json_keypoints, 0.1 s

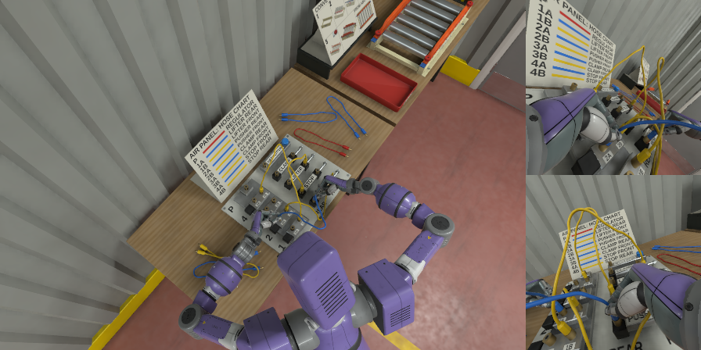R 518 -222 922, -8 78 -62, 99 11 1, 0, tips 16 38 126, 17 53 126, 6 45 63, -11 43 56. L 500 -33 920, -2 -92 -38, -100 3 -1, 0, tips 16 -37 126, 17 -53 126, 6 -45 62, -11 -43 56. Base. Camera 49 190 2370, 40 -15 -90, -39 -92 -2
{"right": {"points": [527.5, -315.3, 997.4, 508.0, -223.1, 922.4, 527.9, -221.0, 922.6], "thumb": [15.9, 38.1, 125.7], "index": [16.8, 53.3, 126.2], "middle": [6.4, 45.1, 62.9], "ring": [-10.7, 42.9, 56.0]}, "left": {"points": [502.3, 77.5, 966.0, 489.7, -33.0, 919.9, 509.7, -33.6, 920.2], "thumb": [16.0, -36.8, 125.6], "index": [17.3, -52.7, 126.0], "middle": [6.4, -45.0, 62.5], "ring": [-10.7, -42.9, 55.6]}, "base": [0.0, 0.0, 0.000]}

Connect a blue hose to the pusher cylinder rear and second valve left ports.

{"right": {"points": [528.6, -314.4, 983.3, 508.0, -223.1, 907.4, 527.8, -220.9, 907.4], "thumb": [18.9, 71.5, 110.1], "index": [22.9, 21.3, 109.6], "middle": [6.4, 45.1, 62.7], "ring": [-10.7, 43.0, 56.0]}, "left": {"points": [504.3, 76.7, 954.2, 491.6, -32.8, 905.8, 511.6, -33.3, 905.8], "thumb": [18.9, -69.5, 110.7], "index": [23.1, -21.2, 110.3], "middle": [6.4, -44.8, 63.1], "ring": [-10.8, -42.9, 55.5]}}
